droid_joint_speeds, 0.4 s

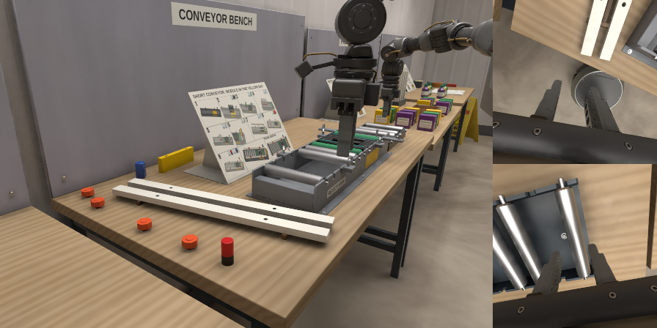R joints 105 72 -130 49 -73 20 -100, 390 -765 923, 0 1 -100, -20 -98 -1, 39. L joints 127 51 -122 130 -74 16 -15, 411 339 1047, 0 0 -100, 1 -100 0, 39. Torso joints 755. Base. Camera 329 946 1214, 39 -86 -33, -91 -42 1

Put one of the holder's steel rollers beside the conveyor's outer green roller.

[-0.05, -0.01, 0.00, -0.02, 0.04, 0.03, 0.00, 0.65, 0.00, 0.00, 0.00, -0.01, 0.00, 0.00, 0.00, 0.65, -0.001, 0.000, 0.000, 0.000]
